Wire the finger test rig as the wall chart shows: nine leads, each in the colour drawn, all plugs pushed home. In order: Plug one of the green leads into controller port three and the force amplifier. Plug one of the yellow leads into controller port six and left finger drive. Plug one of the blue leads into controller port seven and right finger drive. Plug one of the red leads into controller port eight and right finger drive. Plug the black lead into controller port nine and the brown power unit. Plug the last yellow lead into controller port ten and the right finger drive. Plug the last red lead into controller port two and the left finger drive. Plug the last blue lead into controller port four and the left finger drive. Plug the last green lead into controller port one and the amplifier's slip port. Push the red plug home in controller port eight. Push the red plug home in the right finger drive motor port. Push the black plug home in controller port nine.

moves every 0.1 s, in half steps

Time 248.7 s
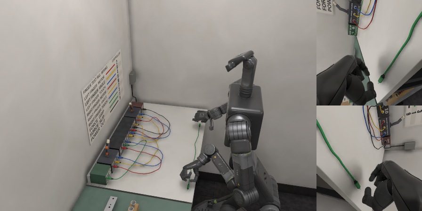C533 R577821695513577562403498523007t518531607i518563608m507544574r490541566l478539559e662761692 L541821544483577438597502476007t517469606i518437608m507456574r490460566l478460559e606797499

hold
hold
hold
hold
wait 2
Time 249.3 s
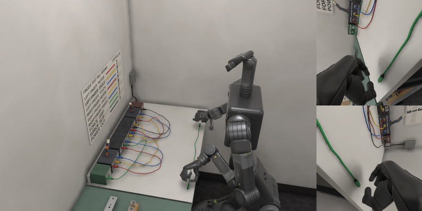C533 R577821695514577563403498524007t518531607i518563608m507544574r490541566l478539559e662761691 L541821544483577438597502476007t517469606i518437608m507456574r490460566l478460559e607797499

R496500499 L494500497
R494500497 L494502497
hold
hold
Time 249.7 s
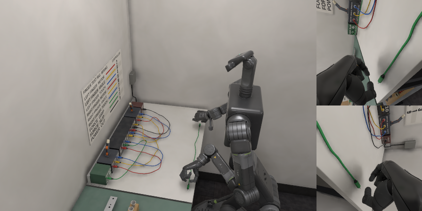C533 R577822695514577563403498524007t518531607i518563608m507544574r490541566l478539559e662762691 L540822544483577438597502476007t517469606i518437608m507456574r490460566l478460559e607797499

hold
R500512500 L500512500
R500524500 L500526500
R500540498 L500540498
R499546496 L500546498
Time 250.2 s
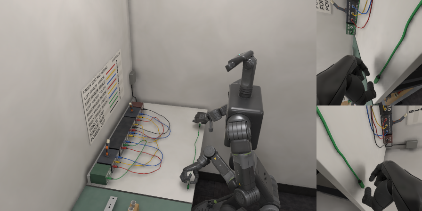C533 R577826695514577563403498524007t518531607i518563608m507544574r490541566l478539559e662764689 L540826544483576438597502476007t517469606i518437608m507456574r490460566l478460559e608797499

R500540498 L500538498
R498522500 L500522500
R498508500 L498508500
hold
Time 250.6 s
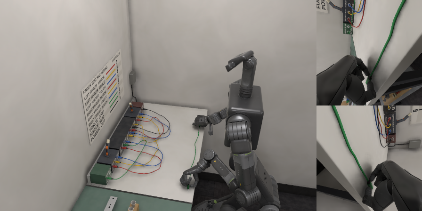C533 R577831695514576563403498524007t517531606i518563608m507544574r490541566l478539559e663767687 L541831544483576438597502477007t517468606i518437608m507456574r490460566l478460559e608797498

hold
Rt501504500i501495500 Lt500496500i500505500
hold
Ri501495500 Li500505500
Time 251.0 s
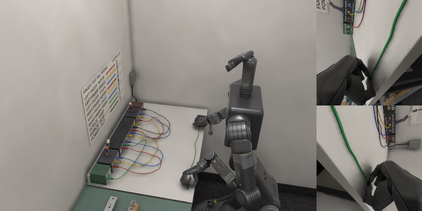C533 R577831695514577563403498524003t517534606i518560608m507544574r490541566l478539559e662767687 L540831544483577438597502476002t517466606i518440608m507456574r490460566l478460559e608797498

Rt500502500i500495500 Li501505500
Rt500497500i500499500 Lt500502500i500501500
Rt501505497i501493496m500500499r500500499l500500499 Lt501495496i501508495m500500499r500500499l501500499
Rt502513492i503487491m500500497r500500497l501500497 Lt502486492i503514491m500500497r500500497l501500498
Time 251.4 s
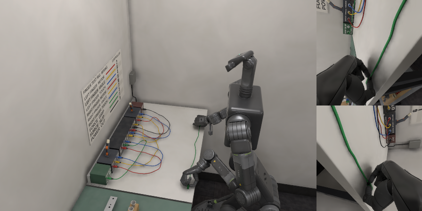C533 R577831695514577563403498524002t517534606i518558607m507544574r490541566l478539559e662767687 L540831544483577438597502477001t517466606i518442608m507456574r490460566l478460559e608797498

Rt503520488i504482488 Lt503480488i504518488l501500497
Rm500500497r500500497l501501497 Lt503481489m500500497r500500497
Rt503520488i504481488m500500497r500500497l501501498 Lt503480488i504519488m500500497r500500497l500500498
Rm500500497l501500498 Lm500500497r500500497l500500498
Rm500500497r500500497l500500498 Lm500500497r500500497l500499498
R500500498 L500500498
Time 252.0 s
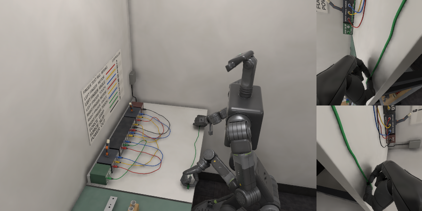C533 R577831695514577563403498524001t518535606i519558608m507544568r490541560l479540554e663767687 L540831544483577438597502476001t518465606i519443608m507456568r490460560l479460555e608797499

R500494498i504481487m500500497r500501497l500500498 L500494498t503480487i504519487m500500497r500499497l500499498
R500480498e500486512 L500482498
R498460498t503518488i504482488m500500497r500501498l500501498e498478518 L498462498t502481488i503518488m500500497r500499498l500499498
R498446498t502514491i503486491m500500497r500501498e501472522 L498450498t502485491i503514491m500500497r500499498l500499498
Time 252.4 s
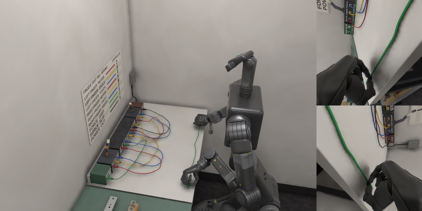C533 R577828695514577563403498524001t518535606i518557608m507544565r490541558l479540552e662764689 L541828544483577438597502476001t518465606i519443608m507456565r490459558l478459552e608797499

R498442500t501510494i502490494r500501498l500501498e501470522 L498446498t501490494i502510494
R498452500t500509495i502491495m500501498l500501499e500474518 L498454500t501491495i501509495m500499498
R498466498r499501499e500482512 L496468501r499499499
R498482498m500501500l500501500 L496484499m500499500e509500511
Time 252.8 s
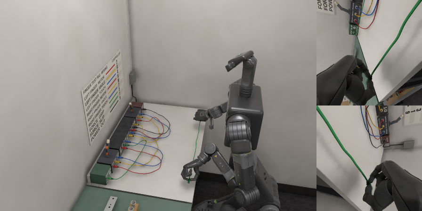C533 R577818695514577563403498524001t518535606i519557608m507545562r490542556l478541551e662760693 L541819544483577438597502476001t518465606i518443608m507455562r490458556l478458551e607797500

hold
hold
hold
hold
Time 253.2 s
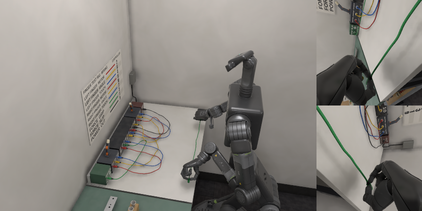C533 R577818695514577563403498524001t518535606i519557608m507545562r489543556l478542551e662759693 L541818544483577438597502476001t518465606i518443608m507455562r490458556l478458551e609797501

B508501500
B520502500
B528502501
B524502501
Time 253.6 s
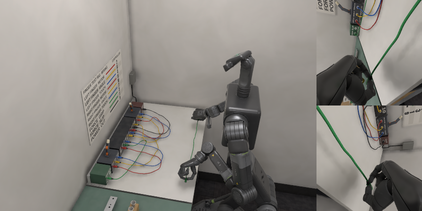C533 R571818696514577563403498524001t518535606i519557608m507545562r489543556l478542551e655760694 L534818545483577438597502476001t518465606i518443608m507455562r490458556l478458551e602797502

hold
L510496497
hold
L510496497
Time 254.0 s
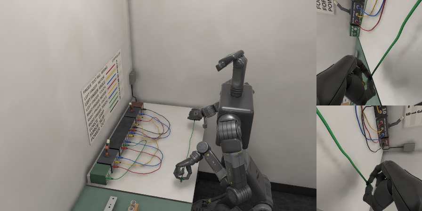C533 R568818696514577563403498524001t518535606i519557608m507545562r489543556l478542551e653759694 L531818545484577438597502477001t518465606i518443608m507455562r490458556l478458551e600797502

hold
hold
hold
hold
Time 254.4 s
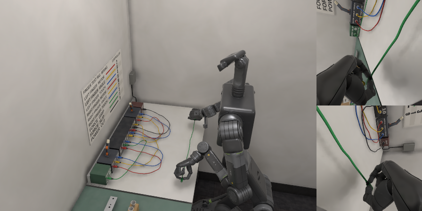C533 R567818696514577563403499524001t518535606i519557608m507545562r489543556l478542551e652760694 L531818546484577438597502477001t518465606i518443608m507455562r490458556l478458551e599797503

hold
hold
hold
R489498493500496498500 L490500501500502500500
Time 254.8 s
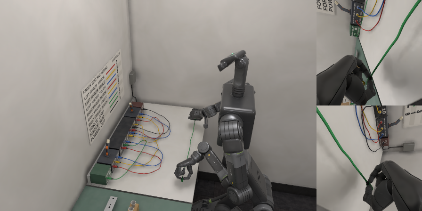C533 R568818696514577563403498524001t518535606i519557608m507545562r489543556l478542551e653759694 L531818545483577438597502477001t518465606i518443608m507455562r490458556l478458551e599797503

R476498485500492498500 L482500502500508498500
R451498466501482496500 L464500505498516498500
R429500449501474492500 L449500509498526496500
R413500437500468488500 L433500511496532497500
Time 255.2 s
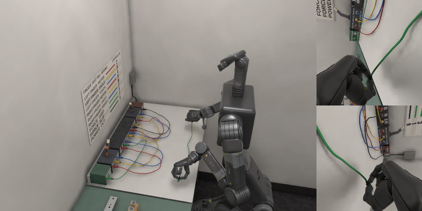C533 R560818691509576565401501513001t518535606i519557608m507545562r489543556l478542551e647766694 L525818547478576439594500467001t518465606i518443608m507455562r490458556l478458551e595798501

R407498431498464486500t502510494i502489493 L427500513498536496500t500489494i502510494r500499500
R405498432498464484500t502513493i502487492 L425500514498538496500t501487493i503512493
R405498432496462482500t502514492i502486490 L425500514498538496500t501485491i503514491e431486466
R405498432496462482500t502516491i501484489 L425500512496538497500t502483490i504516490
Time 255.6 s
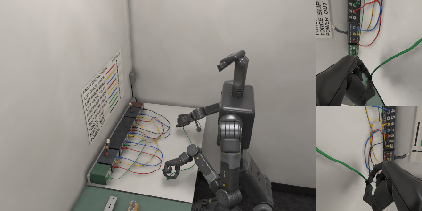C533 R541818677502576565401512488000t518536606i520557608m507545562r489543556l478542551e629778690 L510818550465575443583497444001t518465606i518443608m507455562r490457556l478458551e582796496

R405498432494462483500t503518489i503482487 L425500512496538497500t502481488i504517488
R405500434494464485500t502520488 L425500514498538496500t502479486i504519486
R405498434494464485500t502521486i504480486 L423498512498538496500
R407498433495464489500 L425498512498538496500
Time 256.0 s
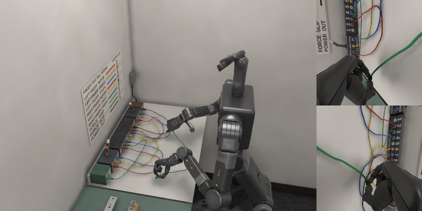C533 R524818665496577563408522467001t519535606i518557608m507545562r489543556l478542551e609785685 L497818552455574450568493427001t517465606i519443608m507455562r490457556l478458551e569792490

R407498431493462491500 L425500512498538496500
R409500433493464495500 L427500513497538494500
R409498435496464499500 L427500513495538495500
R409498435496464501500 L425498514496538497500
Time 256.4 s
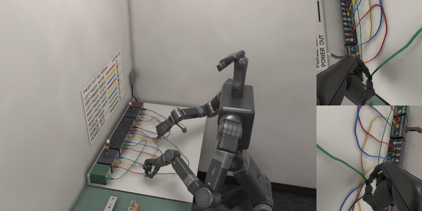C533 R503818650484580558423526442001t518535606i519557608m507545562r489543556l478542551e591786679 L480818556445574462544488411001t517465606i519443608m507455562r490457556l478458551e556786486

R409498435497462504500 L425500514498538496500
R409500435499464506500 L425498512498536496500
R411500435501464508500 L427498511498538496500
R411500435501464508500 L427498513498538496500
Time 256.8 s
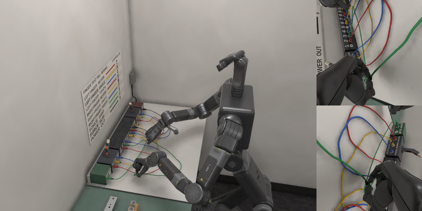C533 R484818636468579551439524425001t518535607i519557608m507545562r489543556l478542551e576784673 L464819559439575475520485403001t517465606i519443608m507455562r490457556l478458551e543777485

R411500435501462510500 L425498512498538496500
R411498437501462508500 L427498513496538497500
R411500437501464506500 L425498514496538497500
R410502441502466504500 L427502515498536496500
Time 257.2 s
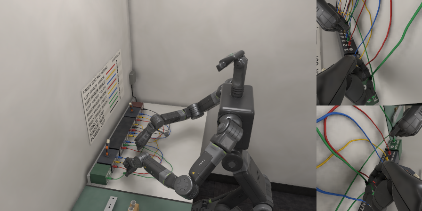C533 R465818623452577542459523412001t518535607i519557608m507545562r489543556l478542551e561779664 L449819561436576489494481402001t517465606i519443608m507455562r490457556l478458551e530769489

R412508445502466502500 L429506513498532496500
R426512461500474502500 L445512513498524498500
R447518479500484500500 L461514511498514498500
R471514494 L481512508t503482488i503518487
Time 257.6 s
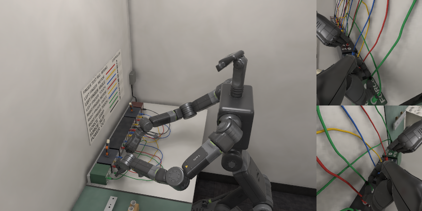C533 R449821614445576534476525406001t518535607i519557609m507545562r489543556l478542551e549771653 L436822564437577499477480405001t517465606i519443608m507455562r490457556l478458551e522766499

R488508500 L493504505t502486492i502514491m500500499r500499499l500500499
Rt502520487i503481486 Lt502490495i501510494
Rt502516491i503485490m500500499r500501499 Lt502491495i501509494
Rt501511494i502489493l500500499
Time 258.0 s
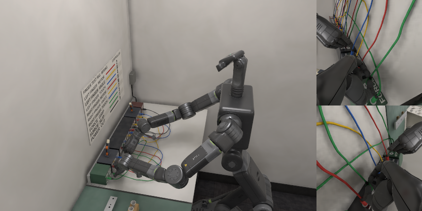C533 R447822613445576534477525406001t518535607i519557609m507545562r489543555l478542551e547770651 L435823564437577499477480405001t518465606i518443608m507455561r490456555l478458550e521766501

Lm500500501l501500501
hold
Rt501510495m500500501r500500501l501500501
hold
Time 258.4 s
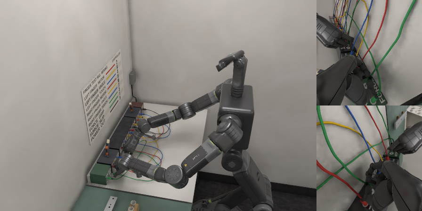C533 R447822613445576534476525406000t518535606i526555608m507545561r490544555l478542550e547770651 L435823564437577499477480405001t518465606i518443608m507455562r490456555l478458551e521766501

R504496503 L504496503
R507496505 L506494503
hold
Rt503511494i495490493
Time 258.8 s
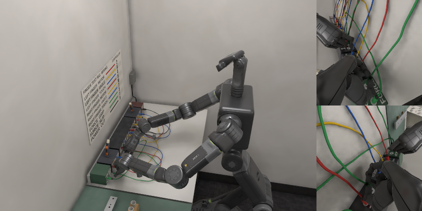C533 R448822614445576534476525406000t517535607i526555608m507545562r490543556l478542551e548770652 L436822565437577499477480405001t518465606i518443608m507455562r490456555l478458551e521766501

L502498502
hold
L500498502500502500500
R502498500500502500500 L496500502500506500500
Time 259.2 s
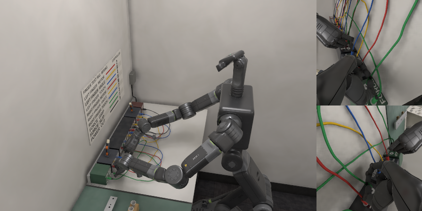C533 R448822614445576534476525406000t518535607i526555608m507545562r490543556l478542551e548770652 L436822565437578499476480405001t518465606i518443608m507455562r490456555l478458551e521766501

R500498500500508500500 L495500505500508498500
R498498500500520500500t504511494 L497500504
R498498498500530500500 L496498502
R498498498500534500500 L496498502
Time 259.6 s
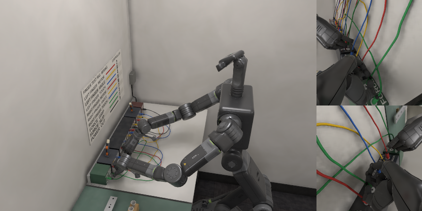C533 R447822614450576540465525410000t519535607i526555608m507545562r490543556l478542551e548770649 L434823565438578502473480406001t518465606i518443608m507455562r490456555l478458551e520765503

R498498496500530500500 L495496505
R498498500500522502500 L495496505
R498498500500512502500 L492496503
R499498504500506500500 L490496503
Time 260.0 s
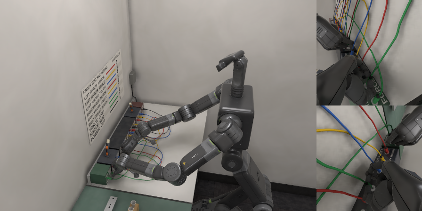C533 R447822614456576548451524416000t519535607i526555608m507545562r490543556l478542551e547770645 L433823566438578502473480406001t519465606i518443608m507455562r490456555l478458551e519765505

R496496502 L488494504t499489494i502510495r500501500
R494498503t500511494i495492495 Lt499487493i502512494
R494498503500500502500e492490501 L492496503t500485491i503513492
R492496503501500504500e493488507 Lt500483490i503515491
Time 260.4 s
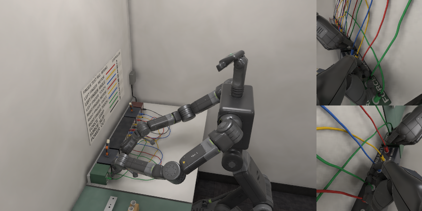C533 R445823614457576548450525417000t518535607i522556609m507545562r490543556l478542551e546769644 L431823566438578502472480406001t519465606i518443608m507455562r490457556l478458551e518765507

R493496505501500506500i498489494e495492507 Lt501481488i504517489
R491498507501500508500t501512494i499488493e498496502 L498496502t501479486i504519487
R489496509503500510500t501514492i502486491
R491498507t501517490i503484489
